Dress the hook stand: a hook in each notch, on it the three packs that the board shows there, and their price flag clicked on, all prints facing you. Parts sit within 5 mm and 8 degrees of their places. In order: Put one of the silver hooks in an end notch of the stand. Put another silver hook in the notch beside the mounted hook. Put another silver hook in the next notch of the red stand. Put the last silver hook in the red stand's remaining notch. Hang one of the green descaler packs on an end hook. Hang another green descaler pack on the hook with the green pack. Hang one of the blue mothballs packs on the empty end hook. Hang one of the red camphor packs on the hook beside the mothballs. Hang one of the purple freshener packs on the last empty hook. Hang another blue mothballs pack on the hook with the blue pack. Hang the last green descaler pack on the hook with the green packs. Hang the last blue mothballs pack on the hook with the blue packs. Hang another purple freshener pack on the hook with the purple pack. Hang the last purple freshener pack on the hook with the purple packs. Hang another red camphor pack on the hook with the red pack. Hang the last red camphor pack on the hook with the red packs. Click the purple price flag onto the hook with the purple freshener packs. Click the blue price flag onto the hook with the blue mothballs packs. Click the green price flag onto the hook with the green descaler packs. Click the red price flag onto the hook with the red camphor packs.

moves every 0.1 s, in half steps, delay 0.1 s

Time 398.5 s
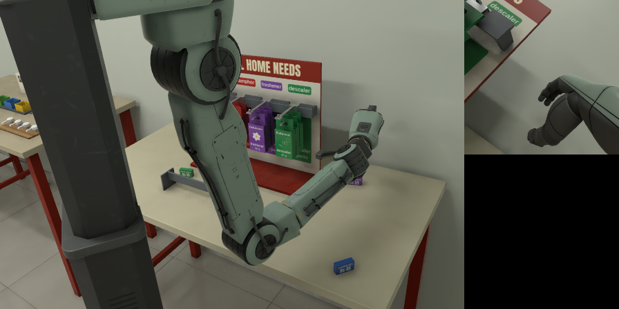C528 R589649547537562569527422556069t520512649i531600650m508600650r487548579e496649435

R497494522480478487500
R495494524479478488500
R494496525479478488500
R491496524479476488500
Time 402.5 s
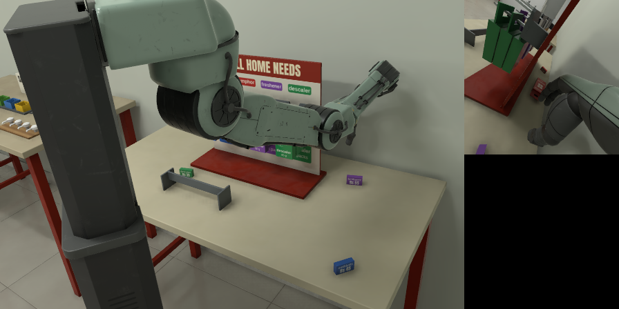C528 R572663570497600504426495567069t520512649i531600650m508600650r487548579e542613489

R500536500e502538499
R499536498e502538499
R500534500e502536499
R500536500e502536499
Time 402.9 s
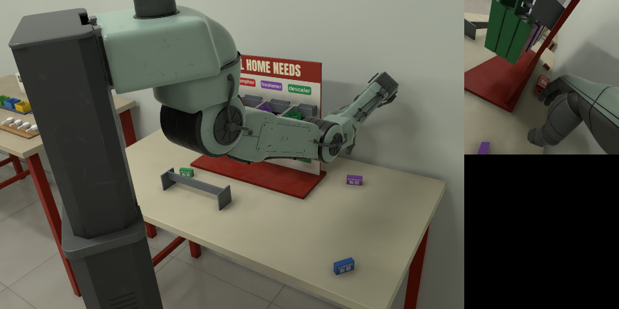C528 R572672570496600504426495567069t520512649i531600650m508600650r487548579e542622489

R500534500e502536499
R500526500e503536500
R500512500
hold
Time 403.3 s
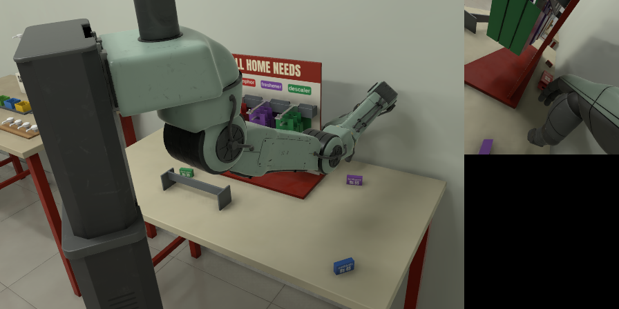C528 R572678570496600503426495567069t520512649i531600650m508600650r487548579e542630489

hold
hold
hold
hold
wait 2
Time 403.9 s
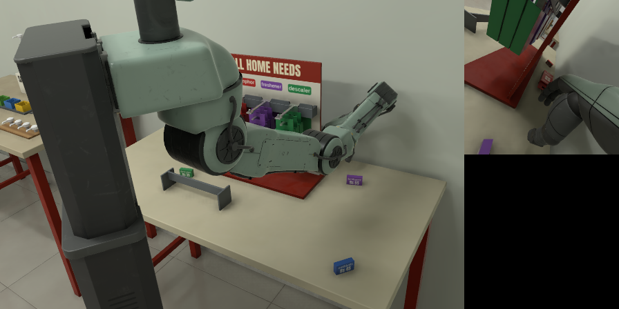C528 R572678570497600504426495567069t520512649i531600650m508600650r487548579e542630489

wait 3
R498500501t500496500i500504500m500504500
R495502504501500502500t500493500i500508500m500507500
R492502506t500490500i500510500m500510500
R492502506t500489500i500510500m500511500
R492500506t500489500i500510500m500511500
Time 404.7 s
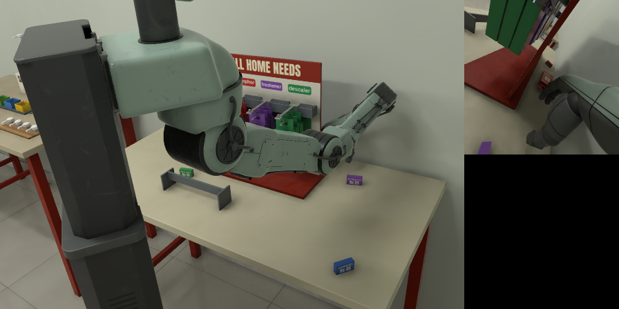C528 R571678571496600504426494567083t520505649i531608650m508607650r487548579e542630489

R490500507t500489500i500509500m500510500
R490502507501498502500t500490499i500510500m500510500
R490502507i500507499m500508499
R492500509t500497499
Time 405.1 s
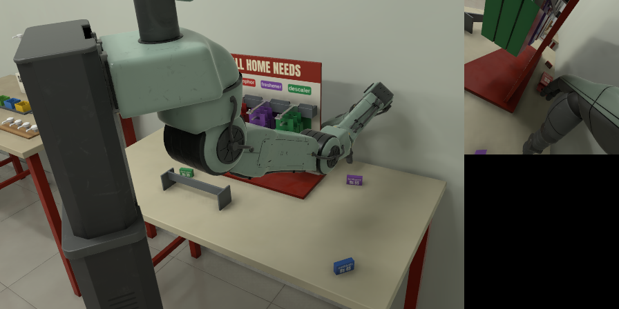C528 R569679573495600504425494566112t519490648i531621650m509621650r487548579e541630490

R490500507
R492502506
R493502508501500502500
R492500509
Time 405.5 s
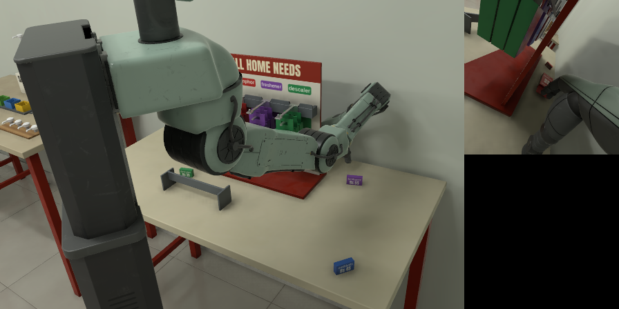C528 R567679574495600504425493566115t520487647i531625649m509626649r487548579e540630491

R490500507
R492500506500498500500
R493500508
R493500508501500502500
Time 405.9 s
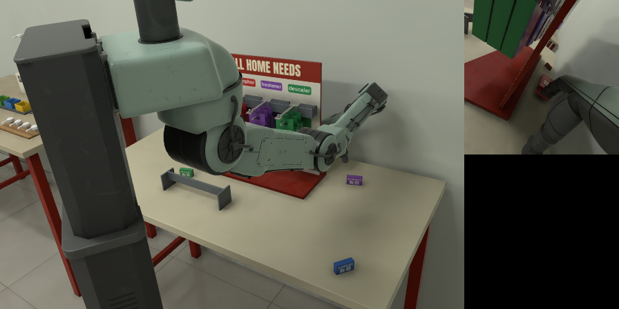C528 R566679576494600505425493566115t520487647i531625649m509626649r487548579e540630492

R492502506
R492502506
R492500506
R493500508501498502500
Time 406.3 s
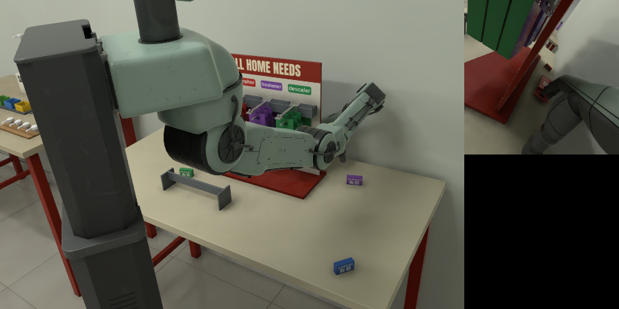C528 R564679578494600505425492566115t519487647i531625649m509626649r487548579e539629493

R493502508
R492500506
R490500507
R490500507
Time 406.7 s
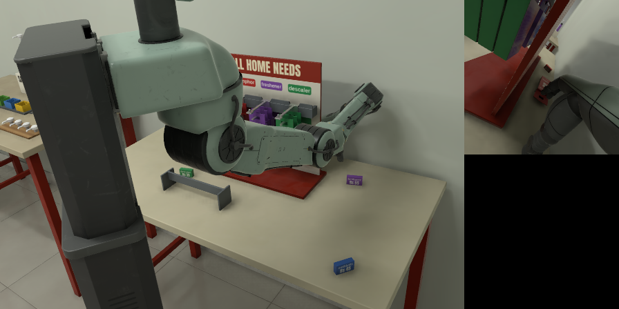C528 R562679579493600505424491565115t519487647i531625649m509626649r487548579e538628494

R492500506
R493502508501500502500
R492500509
R492498509
